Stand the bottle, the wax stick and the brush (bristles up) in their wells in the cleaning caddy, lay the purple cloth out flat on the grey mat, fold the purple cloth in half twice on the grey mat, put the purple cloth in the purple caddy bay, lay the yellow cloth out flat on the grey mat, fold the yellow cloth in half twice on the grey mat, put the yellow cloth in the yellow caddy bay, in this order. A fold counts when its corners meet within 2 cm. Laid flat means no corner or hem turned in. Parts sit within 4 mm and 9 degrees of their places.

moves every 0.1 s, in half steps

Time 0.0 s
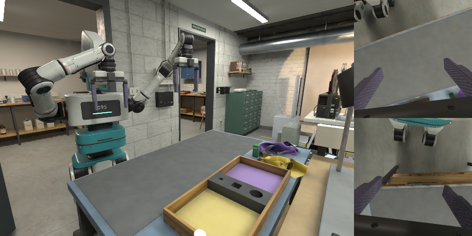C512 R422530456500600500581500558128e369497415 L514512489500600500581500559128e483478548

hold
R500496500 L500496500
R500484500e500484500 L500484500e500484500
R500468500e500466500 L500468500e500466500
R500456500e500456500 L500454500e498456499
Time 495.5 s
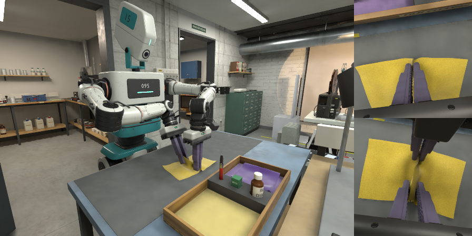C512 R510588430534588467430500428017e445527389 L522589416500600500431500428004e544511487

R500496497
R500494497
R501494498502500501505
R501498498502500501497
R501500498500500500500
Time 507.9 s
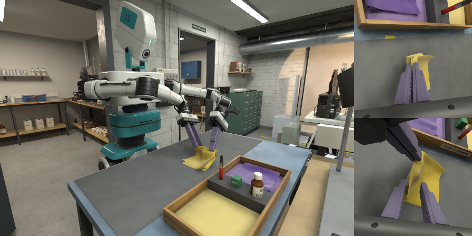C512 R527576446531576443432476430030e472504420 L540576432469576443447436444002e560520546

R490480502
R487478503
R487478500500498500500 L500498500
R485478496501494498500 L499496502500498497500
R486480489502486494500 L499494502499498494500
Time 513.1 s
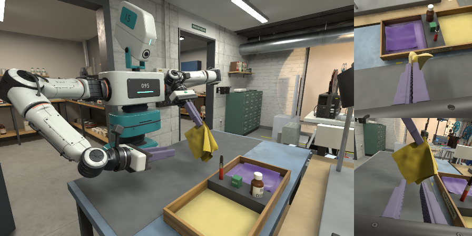C512 R495561400571517568570498428039e392502373 L527544426547576454431500428002e554492505

R533498501486504491500
R542496503484504487500
R549496504481504485500
R552494503480504484500
R552494503481504485500
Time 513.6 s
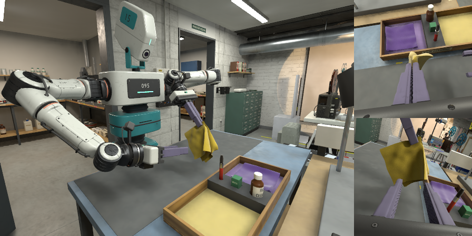C512 R507560400575519563566479428045e397503372 L527544426547576454431500428002e554492505

R549494504482504488500
R543496504483504489500
R538498510489504491500
R534502512492502494500
R529504516
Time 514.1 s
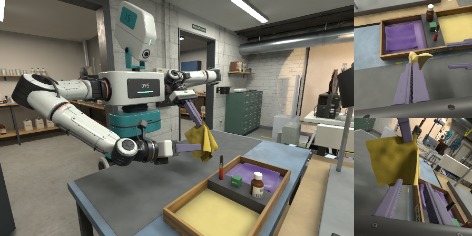C512 R518559403579519559561463430045e403505372 L527544426547576454431500428002e554492505

R524504515
R520504514
R515504510
R512502507
R507502503
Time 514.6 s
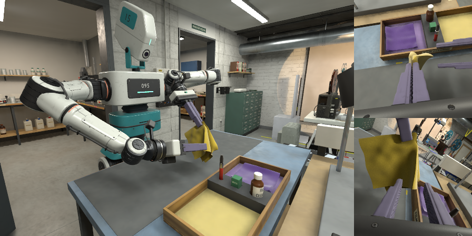C512 R524560406579520559561463430045e407507372 L527544426547576454431500428002e554492505

R503502503
hold
hold
hold
R502500501
R506500502
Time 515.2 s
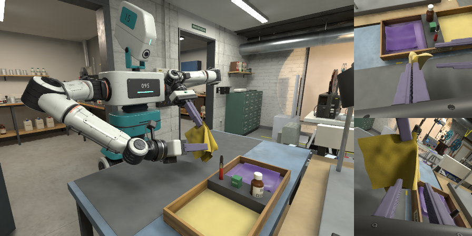C512 R524561407579519558561463430045e408507372 L527544426547576454431500428002e554492505

R511500506
R512502510
R516504513
R517504514
R517504511
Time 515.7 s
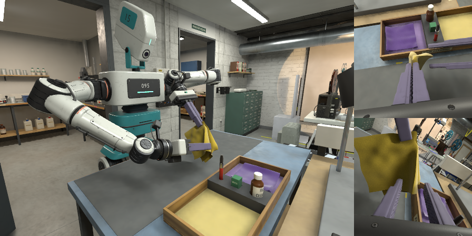C512 R528561410579519559561463430045e411508373 L527544426547576454431500428002e554492505

R515502510
R511502506
R506502505
hold
hold
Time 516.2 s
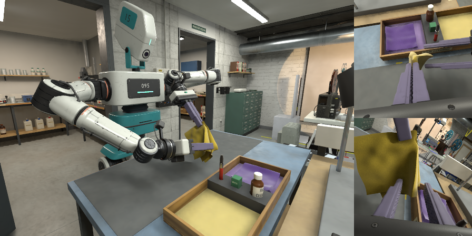C512 R530562411579519558561463430045e414509373 L527544426547576454431500428002e554492505

hold
R500500500500500500495
hold
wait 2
R500500500500500500495
hold
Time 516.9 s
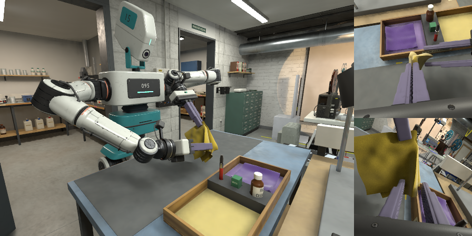C512 R530562411579520558561463430035e414509373 L527544426547576454431500428002e554492505

R500500500500500500495
hold
R500500500500500500495
hold
R500500500500500500495
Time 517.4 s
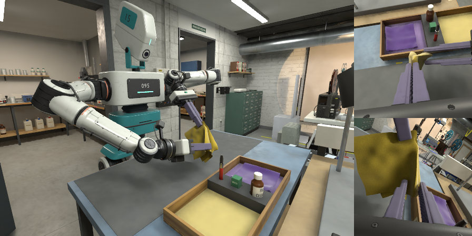C512 R530562411579520558561463430020e414509373 L527544426547576454431500428002e554492505

hold
R500500500500500500495
hold
R500500500500500500495
hold
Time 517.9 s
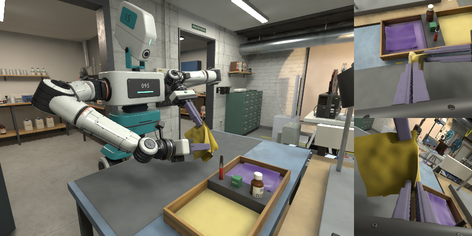C512 R530562411579520558561463430010e414509373 L527544426547576454431500428002e554492505

R500500500500500500497
hold
R500500500500500500497
hold
hold
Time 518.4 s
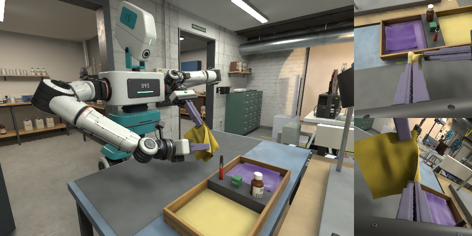C512 R531562411579519558561463430002e414509373 L527544426547576454431500428002e554492505

hold
hold
R500500500500500500505
hold
hold
hold
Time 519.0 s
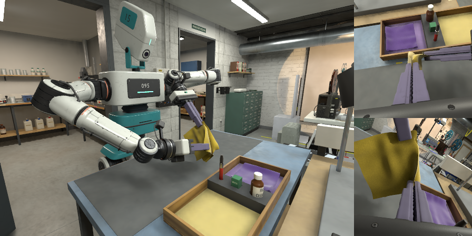C512 R531562411579519558561463430002e414509373 L527544426547576454431500428002e554492505

R496500502499502502500 L497500503
R492498506497504503500 L495500509502500501500
R487496510497506507500 L493498515503500503500
R483496515496508512500 L492498522506500505500
R478494521493510515500 L490500528508500506500
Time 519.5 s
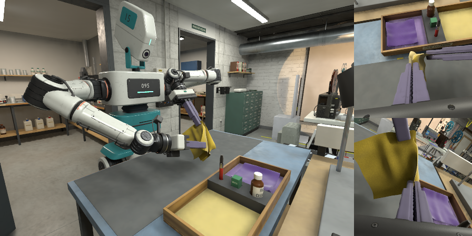C512 R527561414580527553559465428002e409505373 L525544430545578457431500428002e554491506

R473492524490512515500e472456500 L488500531508500506500
R469492526490512515500 L486500533508498506500
R470492527492512516500 L486502533508498509500e504492514
R471490526493510515500 L488502531508500509500
R470490527491508514500 L488500531508500506500
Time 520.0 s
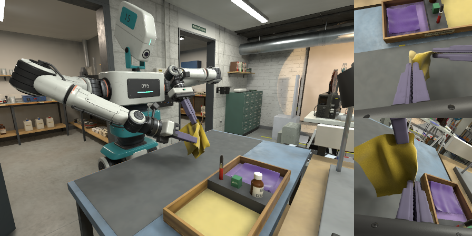C512 R519558421581542541556467424002e402495373 L521544439539584463431500428002e555490510

R470490527491508514500 L486500533508500506500
R470488527494506513500 L486500533506500508500
R472488529497504513500 L488500531506500508500
R472488529497502513500e495464509 L488500531509500508500
R472486529497500513500 L488500531509500508500
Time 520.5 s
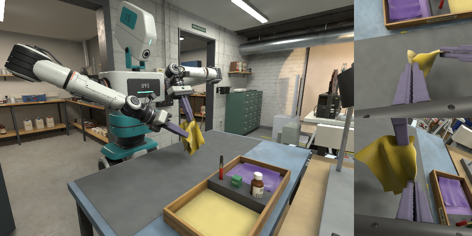C512 R511555429577554535556470423002e399486375 L518544448533589469431500428002e557490513

R470486530497498513500 L488500531508500506500
R472486534499498514500 L489498532508500506500
R475486534500496516500 L489498530506500508500
R478486531500494516500 L489500527506500508500
R482484529501496514500 L490502525506500505500
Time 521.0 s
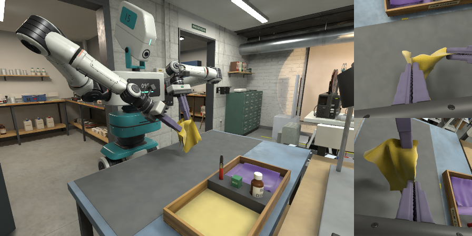C512 R503551437567564537562477425002e403465384 L514544456527593474431500428002e558490517

R484486526501496511500e525422561 L491502521506500505500
R485492521501496511500e514452543 L492500516505498504500
R483496517501496511500 L494498513505498504500
R485494516501496511500e505474525 L496500515505500504500
R486494520501496511500 L496500517503500503500
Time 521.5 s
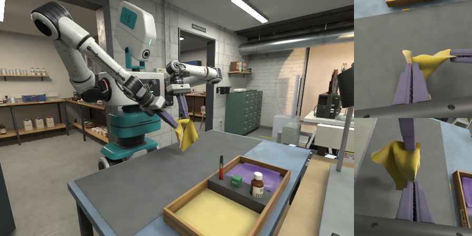C512 R499549443560570540567484427002e407452395 L513544461523595478431500428002e558490519

R483490527502496517500e511466540 L493500525505500504500
R479486532502494520500 L489500532508500506500
R477486535501494521500 L488498534509500508500
R478486534499496520500e514454571 L489498532508500506500
R480488530500498516500e513460570 L492500529506498505500
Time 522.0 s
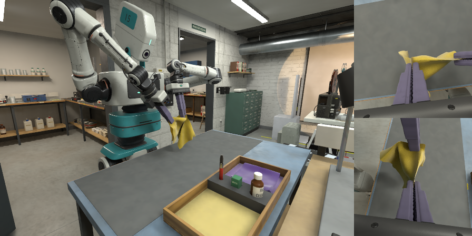C512 R494545452544580541572497430002e410440411 L509544469518597483430500428002e559490522

R484490526500498513500 L494502523506498505500
R489494517501500508500 L494502513505500504500
R495496509501500506500 L497502507
L499502504
hold
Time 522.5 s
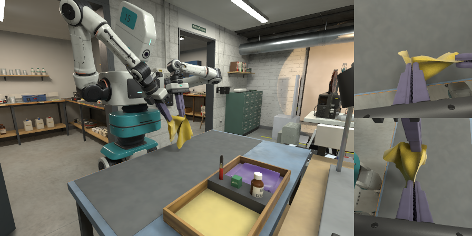C512 R492544455539582541572501430002e412436420 L508544472515598486431500428002e559490524

hold
hold
hold
R499500502
hold
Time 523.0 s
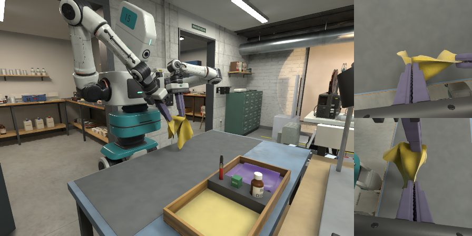C512 R492544455539582541572501430002e412436420 L508544472515598486431500428002e559490524

hold
hold
hold
hold
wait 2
R500502497501500496500 L501504498
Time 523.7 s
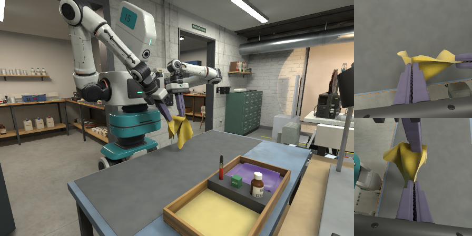C512 R492544455539582541572501430002e412436420 L508544472515598486431500428002e559490524

R499504494501498493500 L501508496502500501500
R499510492502498488500 L502512491
R499516489502498481500 L502518488502498501500
R500522484505498475500 L500524484503498503500
R501526480504498473500 L500526482
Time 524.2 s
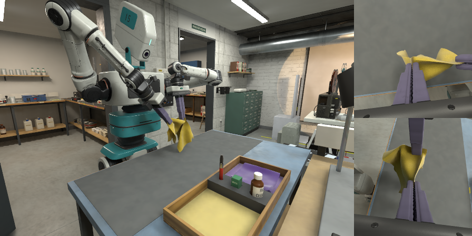C512 R492547453548576544572493431002e408445404 L508547470514598486431500428002e559493522

R499528479501498473500 L501528480504500501500
R498528477500498474500 L502528476503500503500
R499526473498498477500 L500528472503500503500
R500526469496496479500 L498526470503498503500
R498524467495496481500 L500526472503498503500
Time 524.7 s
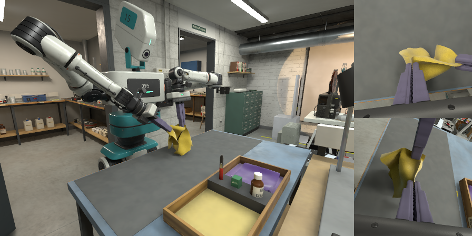C512 R492555446565561546570475433002e399469382 L508555462511599490431501428002e559498516

R498524467497498482500 L500526472503500503500
R497526466497498482500 L500528469503500503500
R496528463495498483500 L501528467503500503500e495510481
R495528465494498488500 L500528469503500503500
R495526468494500492500 L498528467503498503500
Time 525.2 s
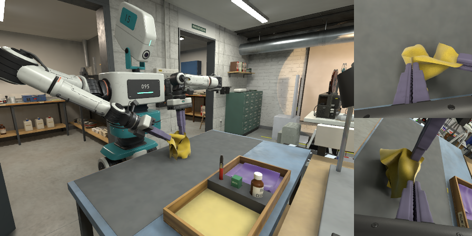C512 R492562438572553545567463436002e387488376 L507562454508599493430501428002e557501510

R497524466493502499500 L499526466503498503500
R498524465492504504500 L499524466503500503500
R500520472493504505500 L500522472
R499516476495502503500 L502520476502500501500
R498512480495502503500e496504499 L502516478
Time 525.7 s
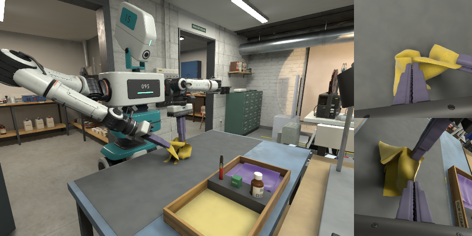C512 R491568429573556540566460437002e386488376 L507569445506600496431501428002e555505503

R496516479496502505500e493508499 L500518477500500503500
R496522471497504507500e493510499 L499522473502498504500
R496528461495504509500e492512501 L498522470503498503500
R494530457497504513500 L498522467502500501500
R493528458500502516500 L497522466502500501500
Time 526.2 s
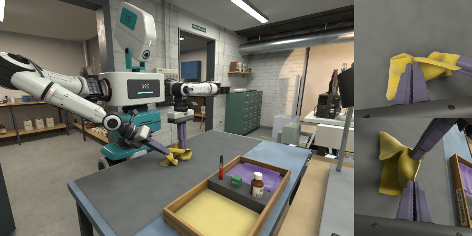C512 R491573423571561536566461436002e384492376 L507574439503600498431501428002e552509498

R495522465502500517500 L498522465502500501500
R495522465505502517500e493530497 L498522465502500501500
R496520463506504518500e495530496 L497522466500500503500
R493520464506504518500 L492520465500500503500
R493520464508502519500e508518496 L492520465
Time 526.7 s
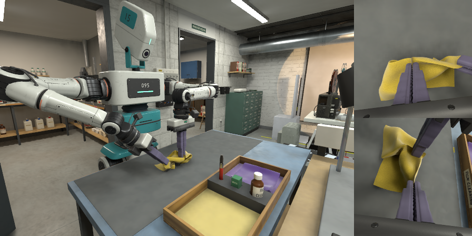C512 R490579413561570537570475433002e382500375 L506580429501600500431501428002e547511491

R493520464509502523500 L492520462500500500500
R491518464511502524500 L492518462
R491514467512500523500 L492516465
R491512472512500520500 L491514472
R495510478509500518500 L492510478
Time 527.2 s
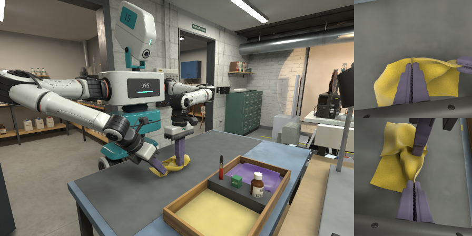C512 R487584403544577545572499431002e388502373 L503586419500600501431501428002e541514484

R497506485506500512500 L496506486
R499502492502500507500 L498504493
R498502496 L500502497
hold
hold
